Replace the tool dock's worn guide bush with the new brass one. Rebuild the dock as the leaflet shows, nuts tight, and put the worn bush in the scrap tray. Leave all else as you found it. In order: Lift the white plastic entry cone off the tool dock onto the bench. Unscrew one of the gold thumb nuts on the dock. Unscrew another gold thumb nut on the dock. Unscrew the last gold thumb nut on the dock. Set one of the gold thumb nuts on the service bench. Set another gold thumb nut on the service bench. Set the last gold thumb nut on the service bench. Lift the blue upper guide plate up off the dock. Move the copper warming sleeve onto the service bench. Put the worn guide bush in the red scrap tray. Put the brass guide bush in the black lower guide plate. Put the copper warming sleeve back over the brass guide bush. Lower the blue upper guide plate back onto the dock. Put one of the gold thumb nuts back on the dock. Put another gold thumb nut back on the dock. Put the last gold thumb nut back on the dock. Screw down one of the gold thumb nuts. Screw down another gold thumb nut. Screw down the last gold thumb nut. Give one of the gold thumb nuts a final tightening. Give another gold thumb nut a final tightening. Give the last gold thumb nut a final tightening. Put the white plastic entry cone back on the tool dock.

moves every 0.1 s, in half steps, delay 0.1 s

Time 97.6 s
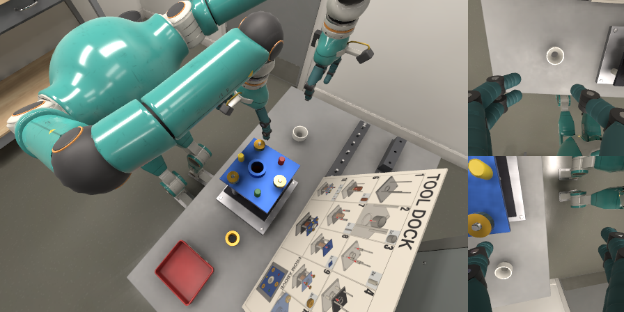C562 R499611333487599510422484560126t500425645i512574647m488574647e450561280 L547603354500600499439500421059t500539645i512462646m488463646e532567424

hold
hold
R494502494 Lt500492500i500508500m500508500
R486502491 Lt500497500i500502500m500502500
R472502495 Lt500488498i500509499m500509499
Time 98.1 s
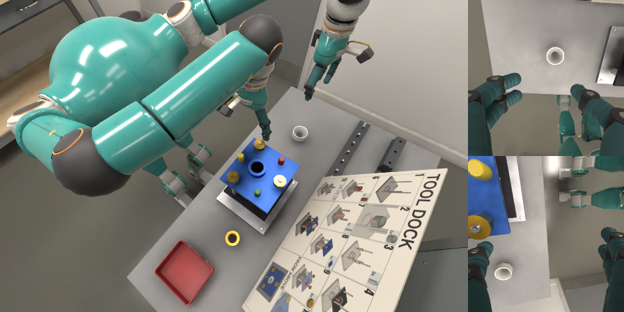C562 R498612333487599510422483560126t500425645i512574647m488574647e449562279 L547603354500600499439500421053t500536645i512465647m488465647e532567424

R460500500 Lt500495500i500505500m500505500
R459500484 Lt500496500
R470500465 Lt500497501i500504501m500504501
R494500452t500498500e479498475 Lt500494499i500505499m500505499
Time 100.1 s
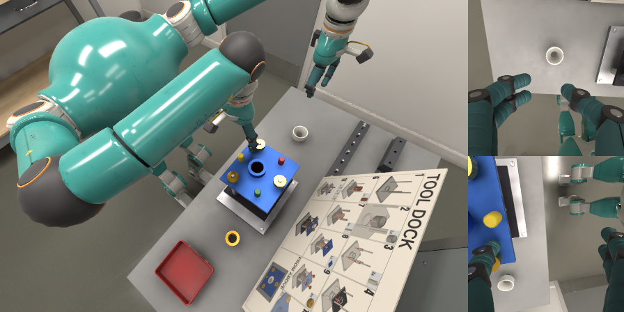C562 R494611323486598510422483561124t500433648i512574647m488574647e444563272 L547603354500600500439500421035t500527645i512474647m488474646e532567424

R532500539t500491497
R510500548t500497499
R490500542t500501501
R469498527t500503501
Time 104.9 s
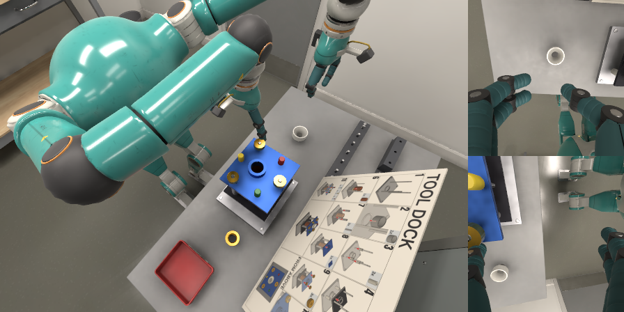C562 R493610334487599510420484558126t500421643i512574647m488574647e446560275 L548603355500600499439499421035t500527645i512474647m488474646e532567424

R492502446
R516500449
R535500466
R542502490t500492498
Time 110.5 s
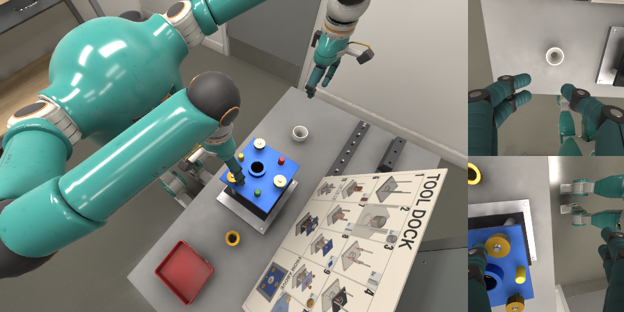C562 R483611308486599510422483561126t500420643i512574647m488574647e430564258 L548603354500600500439500421035t500527645i512474647m488474646e532567424

R469498527t500502501
R458500510t500505502
R459500486t500507504
R468500463t500507503
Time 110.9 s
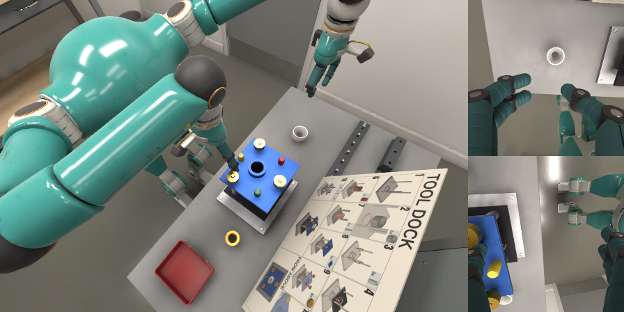C562 R476611312487599510420483557126t500423644i512574647m488574647e427563257 L548603355500600499439499421035t500527645i512474647m488474646e532567424

R488504446t500504502
R514502449e486502491
R535500466t500495498
R544502488t500490497
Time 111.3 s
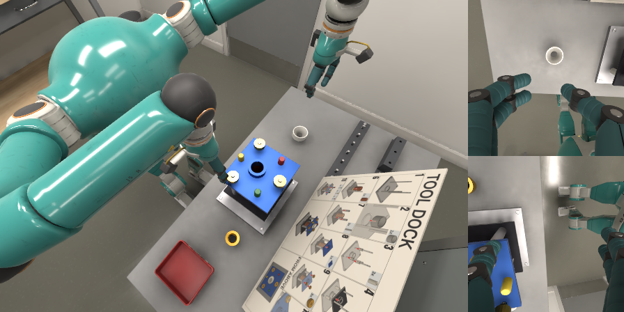C562 R476611302486598510422483560123t500434649i512574647m488574647e424564254 L547603354500600499439500421035t500527645i512474647m488474646e531567424

R543502514500500498500t500488496
R536500539t500489496
R514498547t500496498
R490498544t500501500
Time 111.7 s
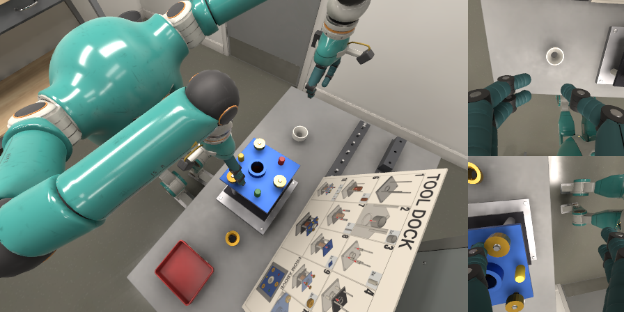C562 R482611308487599510422483561126t500419643i512574647m488574647e430564258 L548603354500600500439500421035t500527645i512474647m488474646e532567424

R469500527t500503501
R458500510t500505502e475492487
R461500486t500506503e467494481
R470500461t500506503e461500476
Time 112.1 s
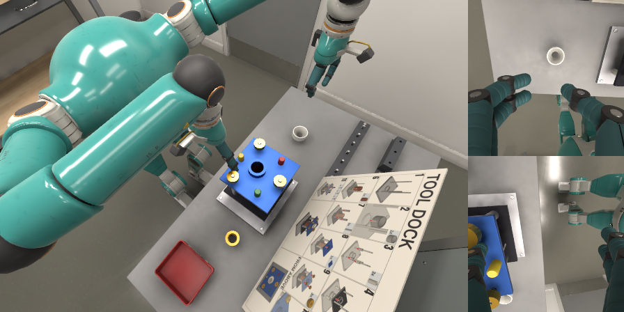C562 R476610312487599510420484558126t500423645i512574647m488574647e427562257 L548603355500600499439499421035t500527645i512474647m488474646e532567424

R490504446t500503501
R514502449
R535502466t500495498
R544502488t500490496
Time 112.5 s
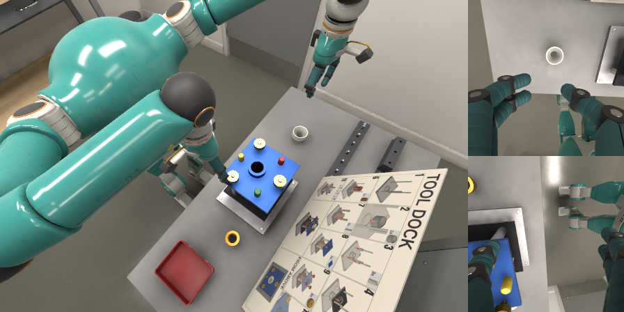C562 R476611302486599510422483560123t500434648i512574647m488574647e424564254 L547603354500600500439500421035t500527645i512474647m488474646e532567424

R543500514t500488496
R536498539t500489496
R514498547
R494498542t500501500
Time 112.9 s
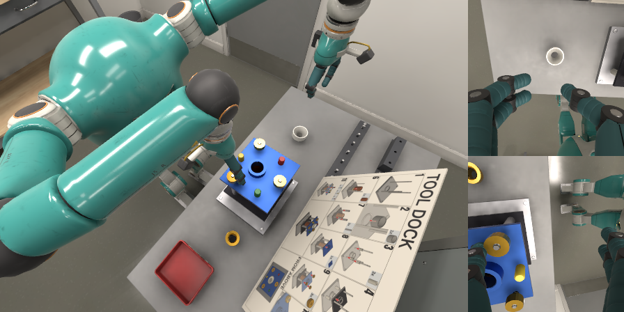C562 R482611308487599510422483561126t500419643i512574647m488574647e430564258 L548603355500600500439500421035t500527645i512474647m488474646e532567424

R489500522t500503501
Rt500504502
Rt500504502
Rt500504502
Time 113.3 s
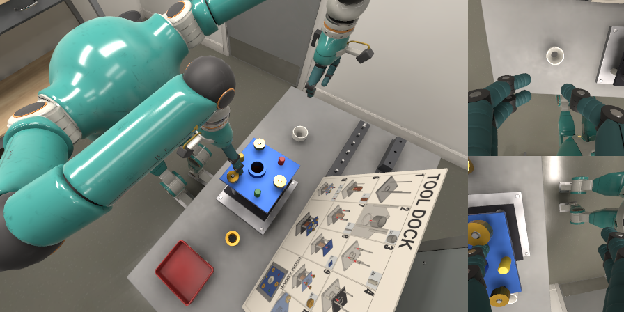C562 R481611311487599510422483560126t500422644i512574647m488574647e431564259 L547603354500600499439500421035t500527645i512474647m488474646e532567424

R496500500t500504501e496494500
R480500503e486490495
R464500502t500503501
R461500486t500504502
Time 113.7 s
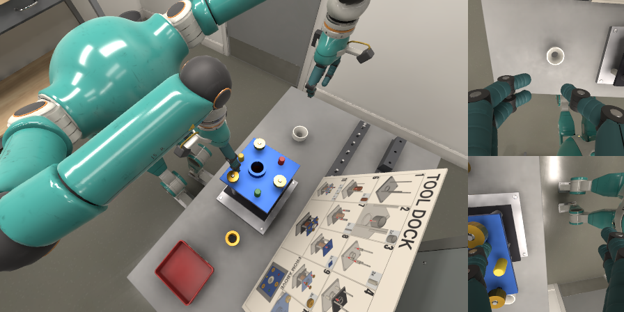C562 R478611312487599510421483559126t500425645i512574647m488574647e428563258 L548603355500600499439500421035t500527645i512474647m488474646e532566424

R470500465
R492500452
R514500455t500497499
R533500471t500494498
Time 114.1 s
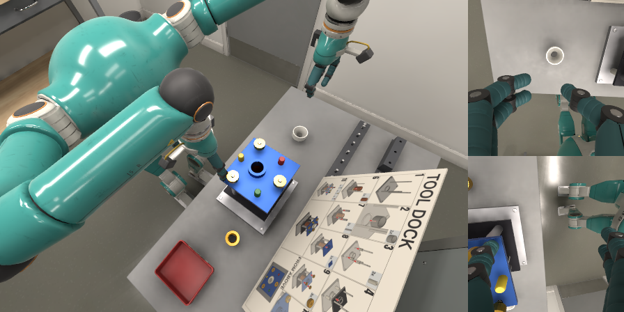C562 R474611304486599511422483560124t500433648i512574647m488574647e423564254 L547603354500600499439500421035t500527645i512474647m488474646e531567424

R542500490t500490497
R543500514t500489496e531492523
R534500539t500491496e535492527
R512498548e525496519
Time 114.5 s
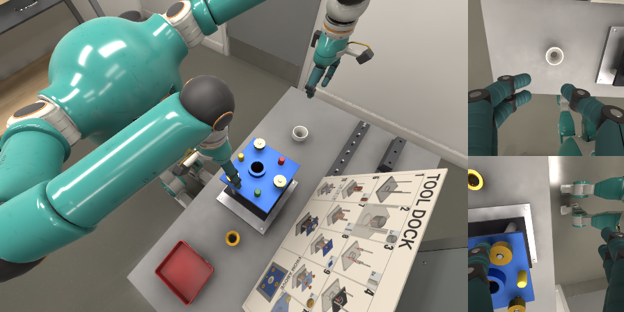C562 R482611305487599510423483561126t500420644i512574647m488574647e429564257 L548603354500600500439500421035t500527645i512474647m488474646e532567424

R490498542t500501500e511492512
R469498527t500503501
R458500510t500505502
R459500486t500507503
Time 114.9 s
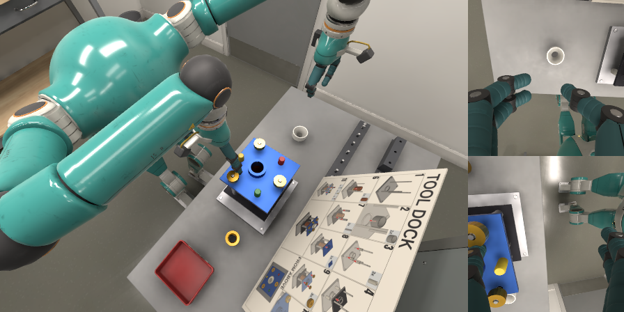C562 R478611312487599510421484559126t500419643i512574647m488574647e428563258 L548603355500600499439500421035t500527645i512474647m488474646e532567424

R468500463t500507503
R492502450
R516502453
R535502470t500495499
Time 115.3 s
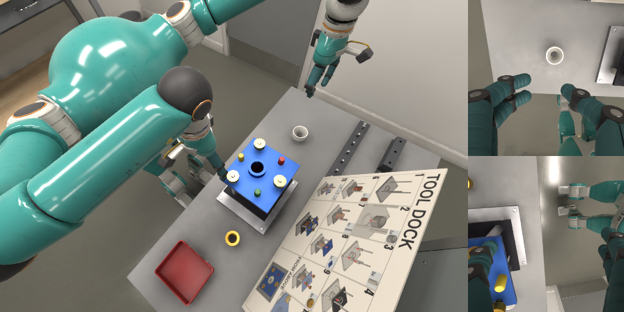C562 R474610303487599510422483560126t500431647i512574647m488574647e423564254 L547603354500600499439500421035t500527645i512474647m488474646e531567424

R542500490t500494498
R539500516t500494498e531496521
R532500535e533492525
R525496533e529494523
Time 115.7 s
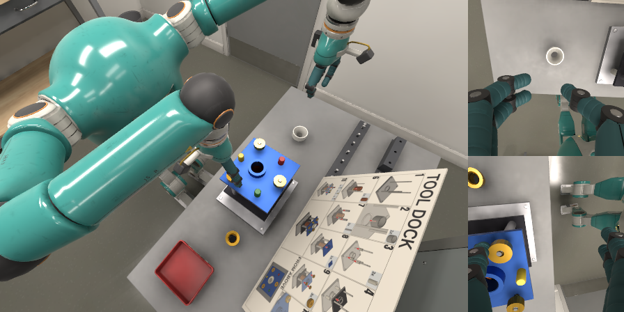C562 R482610305487599510422483561126t500421644i512574647m488574647e429564257 L547603354500600500439500421035t500527645i512474647m488474646e532567424

R519492523t500503501e525494521
R511480512e511490514
R504466504e502484510
R500464496500504500500e494484504
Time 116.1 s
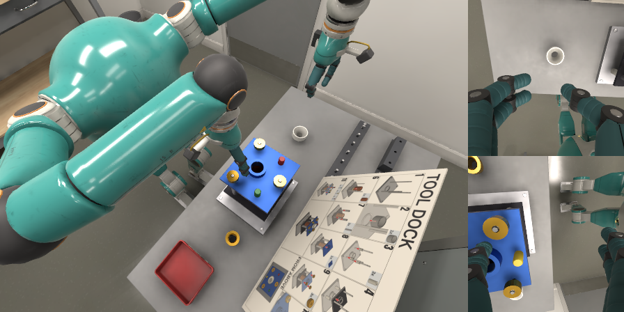C562 R485606308487599510422483560126t500424645i512574647m488574647e432562261 L547603354500600499439500421035t500527645i512474647m488474646e532567424

R497468488500510500500 L498500498
R493480474498522498500 L485502487
R488490456498536496500 L471500471
R481498433496558496500 L450498450
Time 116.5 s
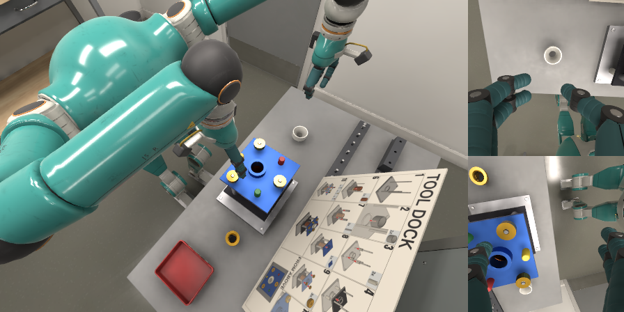C562 R484601303490599511433485573126t500424645i512574647m488574647e427560258 L544603351500600499439500421036t500527645i512474647m488474646e532566422

R476500413494576496500e426492463 L433498435
R474500405492584496500e421490467 L427500431
R474500403492586498500e427494473 L427500431e493484436
R474500403492588500500e435498479 L427500431e489482432
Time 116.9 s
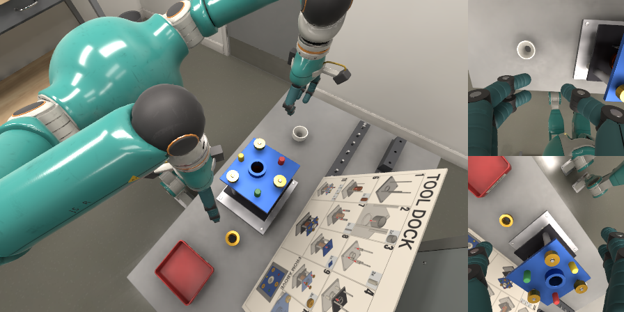C562 R478601283499600509487491599126t500424645i512574647m488574647e411558251 L529603336500600500439500421036t500527645i512474647m488474646e531564409

R474500403492588500500e443498484 L429500431e487486430
R474500405492586502500e453500488 L431500433e483490431
R476498409492582504500e466500491 L435500437e481490435
R481500429494566504500e478500495 L452504452
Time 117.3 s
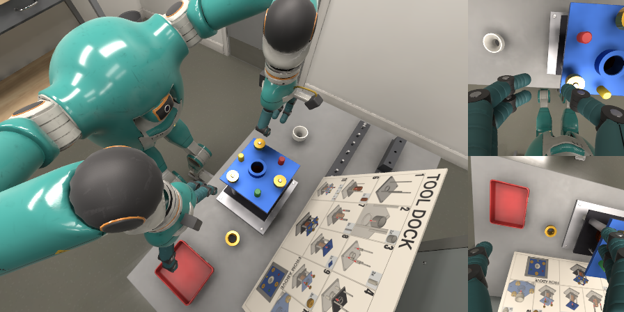C562 R473601261501600503551497586126t500424645i512574647m488574647e400558248 L514603322500600500439500421036t500527645i512474647m488474646e528561393

R488502450494546502500 L469508469
R495500476496522502500 L483520485
L494530494
R500500500500500500500 L498536500
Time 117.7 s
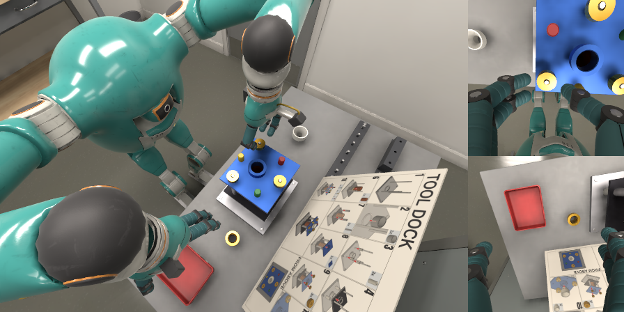C562 R471601255500600500568500573126t500424645i512574647m488574647e398558247 L509607317500600500439500421036t500527645i512474647m488474646e527562388

R500500500 L500532500
L500518500
hold
hold
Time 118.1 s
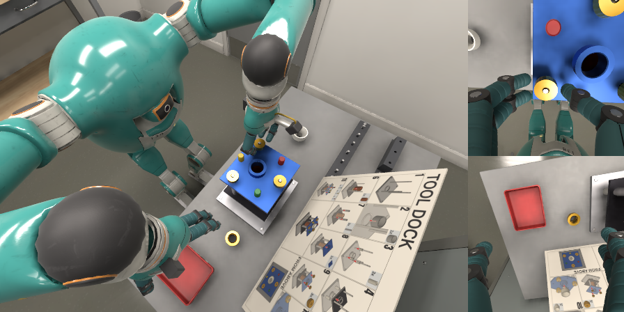C562 R471601255500600500568500573126t500424645i512574647m488574647e398559247 L509611317500600500439500421036t500527645i512474647m488474646e528564388

Lt500496500i500504500m500504500
Lt500495500i500505500m500505500
Lt500495500
Lt500495500i500505500m500505500
Lt500495500i500505500m500505500
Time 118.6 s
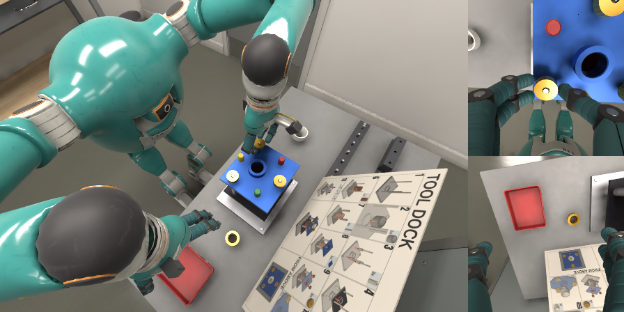C562 R471601255500600500568500573126t500424645i512574647m488574647e398559247 L509611317500600500439500421025t500522645i512479647m488479646e528564389

Lt500495500i500505500m500505500
Lt500501500i500505500m500505500
Lt500501500i500501500m500505500
Lt500494498i500504499m500503499
Lt500482493i500510496m500509496
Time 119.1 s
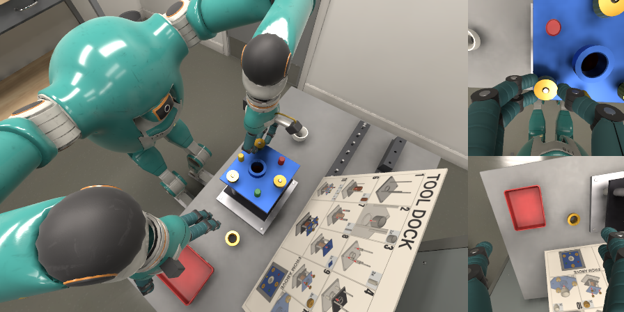C562 R471601255500600500568500573126t500424645i512574647m488574647e398559247 L509611317500600500439500421021t500521646i512483647m488484647e528564389

Lt500475489i500516494m500514494
Lt500481492i500513495m500512495
Li500514495
L502496502m500513495
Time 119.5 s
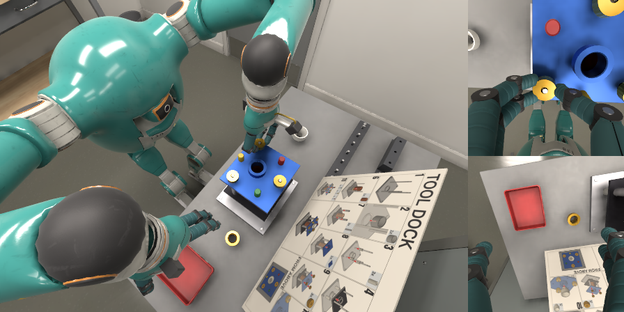C562 R471601255500600500568500573126t500424645i512574647m488574647e398559247 L509611317500600500439500421016t500517645i512483647m488485646e528564388

L502492500t500481492i500516494
Lt500478491i500517493m500516494
Lt500476489i500519492m500518493
Lt500476488m500518492
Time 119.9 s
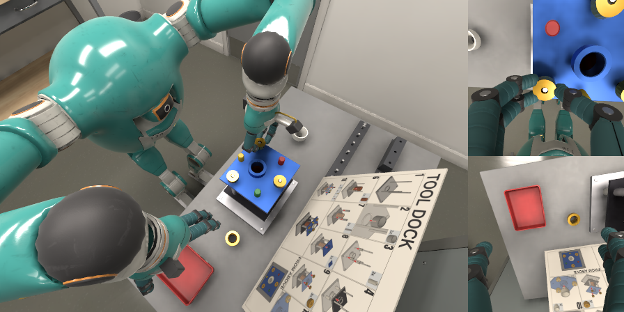C562 R471601255500600500568500573126t500424645i512574647m488574647e398559247 L509610317500600500439500421016t500517645i512483646m488485646e528564388

hold
Rt500505500i500496500m500496500 L500496502
Rt500513500i500488500m500488500 L502482502
Rt500513500 L502466502
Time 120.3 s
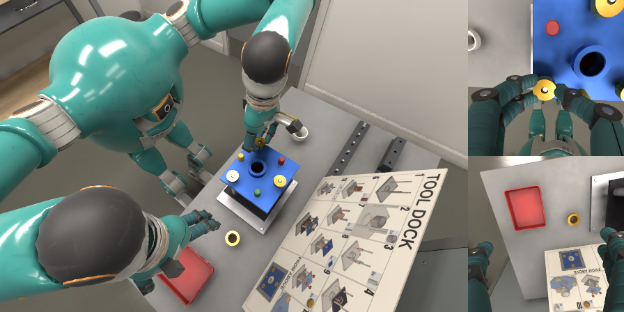C562 R471601255500600500568500573122t500430646i512569647m488569647e398559247 L509609317500600500439500421016t500517645i512484646m488485646e527563388

Rt500511500i500489499m500489499 L502458504
Rt500507500i500489499m500489499 L506458508
Rt500505500i500489500m500489500 L515472517
Rt500505500i500488500m500488500 L525486531
